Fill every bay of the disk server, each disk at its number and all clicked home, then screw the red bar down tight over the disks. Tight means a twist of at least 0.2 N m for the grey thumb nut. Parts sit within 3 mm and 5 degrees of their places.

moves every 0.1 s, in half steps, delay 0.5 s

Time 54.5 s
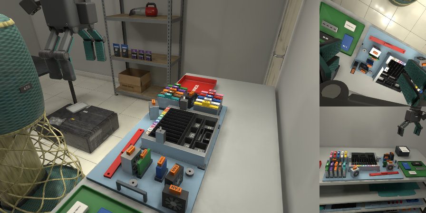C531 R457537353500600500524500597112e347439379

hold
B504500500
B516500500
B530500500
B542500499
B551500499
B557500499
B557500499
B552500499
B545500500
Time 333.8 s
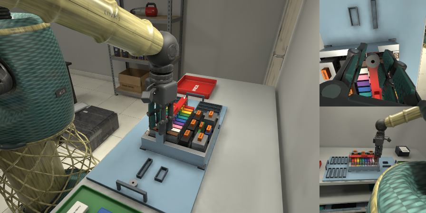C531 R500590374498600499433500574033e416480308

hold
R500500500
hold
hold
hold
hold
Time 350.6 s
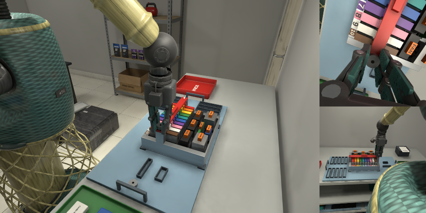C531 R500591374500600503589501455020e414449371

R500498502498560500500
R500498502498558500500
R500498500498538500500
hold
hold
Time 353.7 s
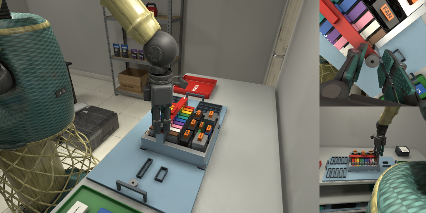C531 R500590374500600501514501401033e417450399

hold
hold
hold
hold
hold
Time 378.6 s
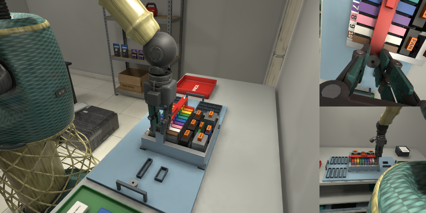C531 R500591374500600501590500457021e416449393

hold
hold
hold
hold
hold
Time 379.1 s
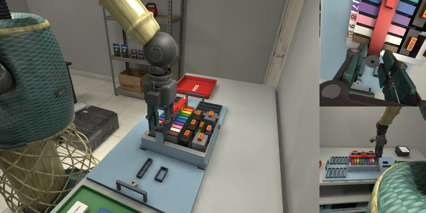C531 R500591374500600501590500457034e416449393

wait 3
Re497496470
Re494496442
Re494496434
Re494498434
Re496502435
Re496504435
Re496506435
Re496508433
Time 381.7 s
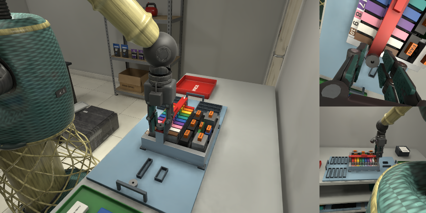C531 R500591374500600501597500475034e414451357

R499500502500440500500
R498500500500440500500
R500500500500440500500
R500500500500440500500
R500500502500440500500
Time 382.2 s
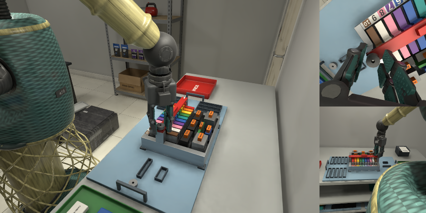C531 R500591374500600501595500532034e413455344

R500500500500440502500
R500500500500440500500
R500500500500440500500
R499500502500442500500
R499500502500440500500
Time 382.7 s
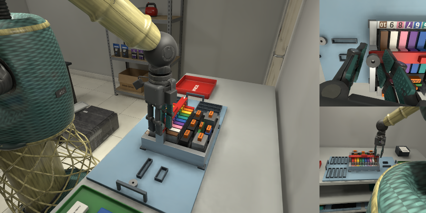C531 R500590374499600501561500579034e413461332

R500500502500440500500
R500500500500440500500
R500500500500440500500
R500500500500440500500
R500500502500440500500
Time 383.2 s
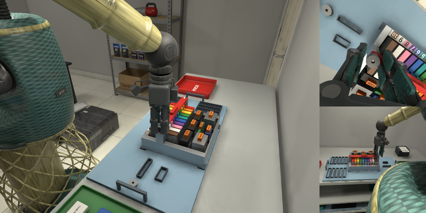C531 R500590374499600500508500600034e414467322

R500500502500440500500
R500500502500440500500
R500500500500440500500
R500500500500444500500
R500502500500468500500
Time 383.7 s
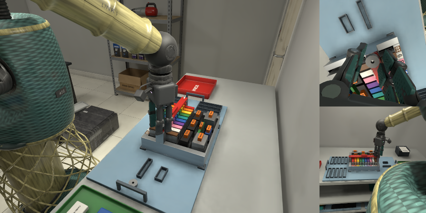C531 R500590374499600500452500588034e415474314

hold
R500498502500498500500
hold
R500500500
hold
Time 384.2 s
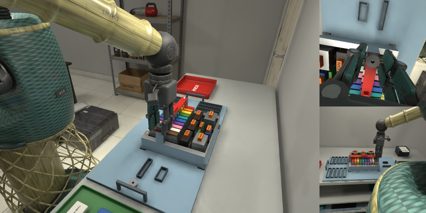C531 R500590374500600499412500548034e415480307

hold
hold
R500500500500500500466
hold
hold
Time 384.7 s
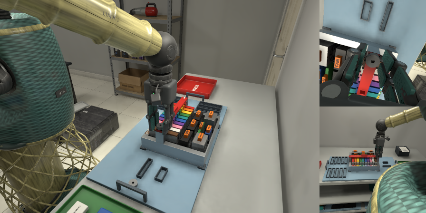C531 R500591374500600499410500544034e416481307

hold
hold
hold
hold
hold
hold
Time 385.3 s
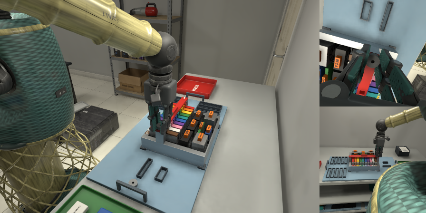C531 R500591374500600500410500544021e416481307

hold
hold
hold
R500500500500500500500
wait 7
R500500502500518500500
R500500502500550500500
R500500502500574500500
R500500502498568500500
R500500502499546502500
R500500502500532500500
R500498500500526500500
R500498500500524500500
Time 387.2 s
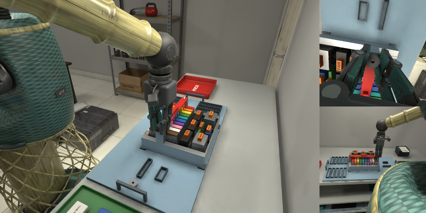C531 R500591374500600500423500564021e415477311

R500498500500526500500
R500498500500528500500
R500498502500526500500
R499498502500526500500
R499498502500538500500
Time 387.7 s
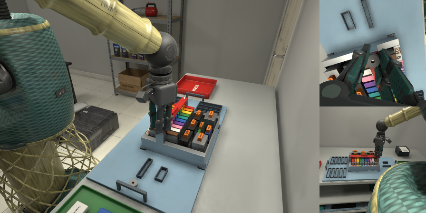C531 R500591374500600500451500587021e414472316

R499498502500556500500
R500498502500570502500
R500498502499576502500
R500498502499574502500
R499500502500572500500
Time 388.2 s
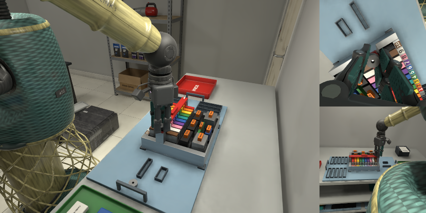C531 R500591374500600500474499597020e414468321

R498498500500570500500
R498498500498570500500
R500498500498568500500
R500498502499568502500
R500498502499568502500
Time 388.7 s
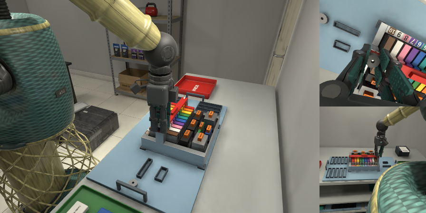C531 R500591374499600501537499593021e413459336

R500498502498566500500
R500498502498566500500
R500498500498566500500
R500498500498566500500
R500498502498564500500
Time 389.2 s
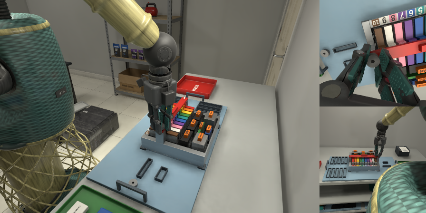C531 R500591374500600501587500550020e413452354

R500498502498564500500
R500498502500564500500
R500498500500564500500
R500498500500562500500
R500498500498560500500
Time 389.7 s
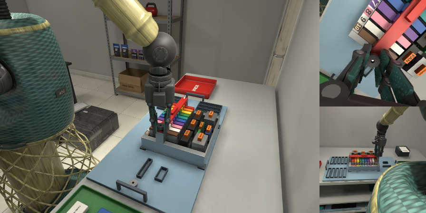C531 R500591374500600501599500488020e414449372

R500498500498540500500
hold
R500498500500504500500
R500500500500500500500
hold
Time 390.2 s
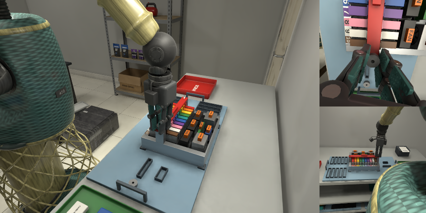C531 R500591374501600501571500429020e416449393

hold
hold
hold
R500500500500500500514
R500500500500500500513
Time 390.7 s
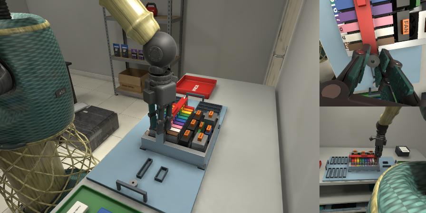C531 R500591374500600500562500421020e416449395

hold
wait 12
R498498500
hold
hold
hold
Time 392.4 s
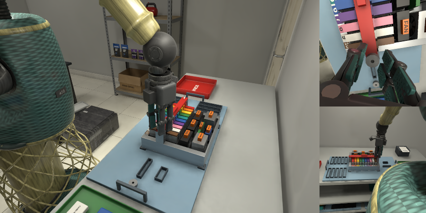C531 R500591374500600500562500421034e416449395

R500500500500496500500
R500500500500474500500
R500500500500452500500
R502500500500442500500
R502500500500438500500
R500498500500438500500
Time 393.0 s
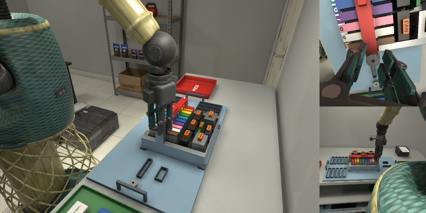C531 R500590374500600500562500422034e416449395

R498498500500440500500
R498500500500440500500
R500500502500440500500
R500500502500444500500
R500500500500466500500
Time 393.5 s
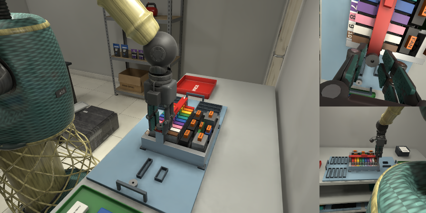C531 R500590374500600500592500460034e415448385

hold
hold
R500500502500500500500
hold
hold
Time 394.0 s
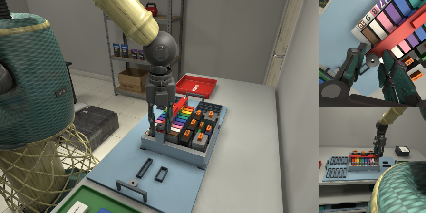C531 R500590374500600500599500513034e414449371

hold
R499498502500500500466
hold
hold
R500500500
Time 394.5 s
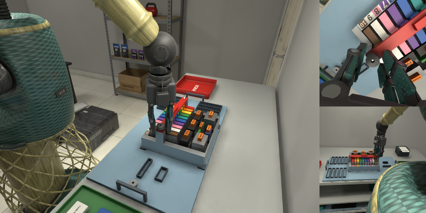C531 R500590374500600500599500514034e414449370

hold
hold
hold
hold
hold
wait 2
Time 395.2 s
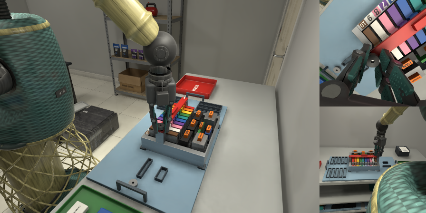C531 R500590374500600500599500514022e414449370

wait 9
R500500500500504500500
R500500500500514500500
R500500500500522500500
R500500500500520500500
R500500500500512500500
R500500502500510498500
R500498502500510498500
R500498502500508500500
R500498502500508500500
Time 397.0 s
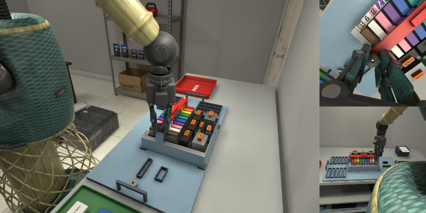C531 R500590374499600501600501504021e414449372

R500498500500510500500
R498498500500510500500
R498498500500508500500
R500500500500498500500
hold
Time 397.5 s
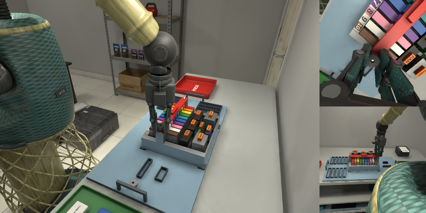C531 R500590374500600500600500497021e414448375

hold
hold
hold
R500500502500498500514
R500500502500498500512
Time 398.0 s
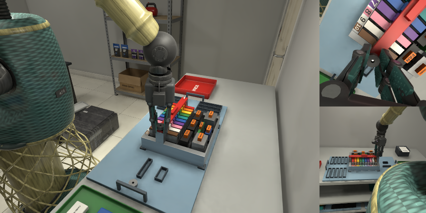C531 R500590374500600501600500493021e414448376

hold
hold
hold
hold
hold
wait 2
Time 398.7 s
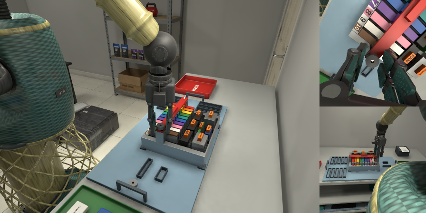C531 R500590374500600501600500494033e414448376

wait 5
R500484500500500500503
R497468497
R487466483500504500500
R477474467500508500500
R468488448500512500500
R461500436500516500500e473490474
R457506426500518500500e474492469
R451510421498520500500e476494471
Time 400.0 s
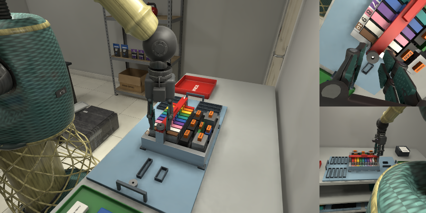C531 R499585373500600501600500493036e411446375

R452518423498520500500
R456528431498518500500
R469554452498518500500
R485576475498518500500
R496582491
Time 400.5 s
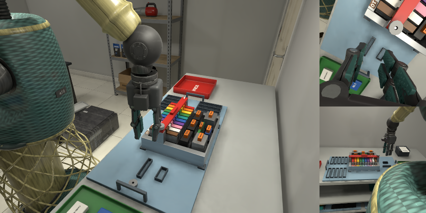C531 R488585355500600501598500478036e403444368

R500574498
R498560500e544526485
R497550503
R499540502
R500530502
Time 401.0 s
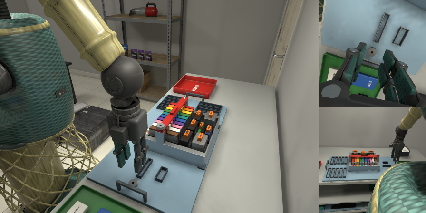C531 R481599343500600500593500464036e407446364

R500514502
R498504500
hold
hold
R500500500500502500464
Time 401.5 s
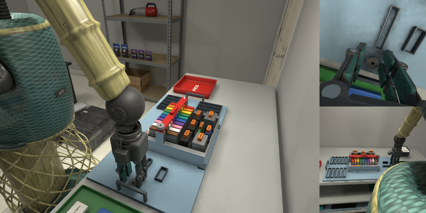C531 R481614343500600500593500464036e419453361

hold
R500498502500500500500
hold
hold
hold
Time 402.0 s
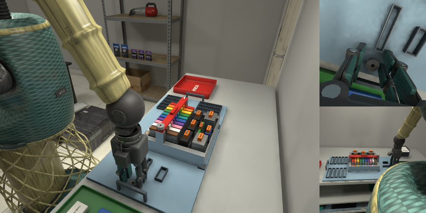C531 R481615343500600500593500464036e421454360

R500482500
R502462500
R500444500
R498436500500498500500
R498432499500494500500
R500432498500486502500e445474493
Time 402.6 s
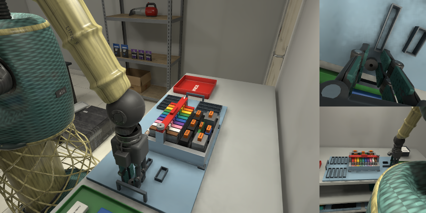C531 R481615344500600500593500463025e420454361

R502440500500476502500
R502450501500466500500
R505456505500462500500
R507458511500464500500
R509460518500464500500
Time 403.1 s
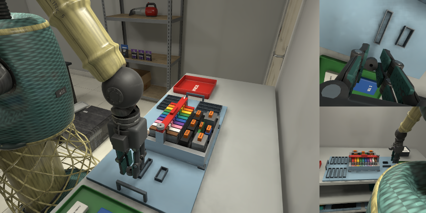C531 R481600343501600500594499465025e410447363

R513464528500462500500
R517474533500464500500
R520484538500464502500e499504480
R522494540500464500500
R522500540502464500500
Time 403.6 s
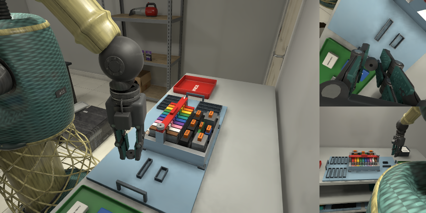C531 R482586344500600500600500494025e398443358

R521500542502464500500
R521500542500462500500
R521500542500462500500
R521500542500464500500
R520500540502464500500e518514481
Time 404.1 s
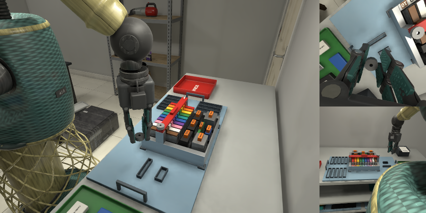C531 R486580353500600499596500530025e395443355

R520500540502464500500e519516479
R520500540500464500500e521514484
R520500540500464500500
R522500540500464500500
R522500540502464500500
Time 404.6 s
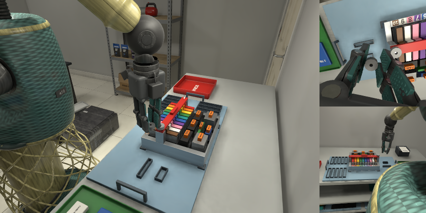C531 R492580365500600500579500561025e400446352

R520502540502462500500
R520500540500462500500
R521498542500464500500
R521498542502464500500
R518500541502462500500e526518487
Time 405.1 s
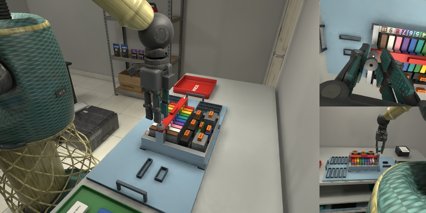C531 R498580376500600500553501585025e406450349

R520500540500462498500e527520491
R521500542500464498500
R519500543500464500500
R518500541500464500500
R520502540502464500500
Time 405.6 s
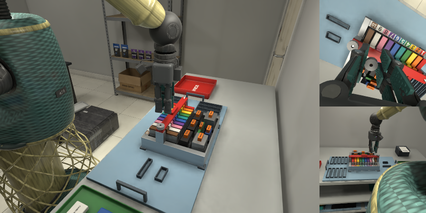C531 R504580387499600500520500598025e413454347

R523500542502464500500
R522500540500464500500
R520500540500464500500
R518502541500464500500e532524498
R520502540500462500500
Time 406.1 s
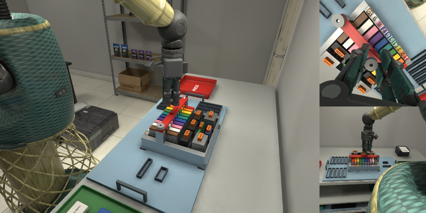C531 R510580399500600500481500598025e423460347

R520502540502462500500
R520500540502464500500
R520500540500466500500
R519510536500470500500
R518520531500476498500
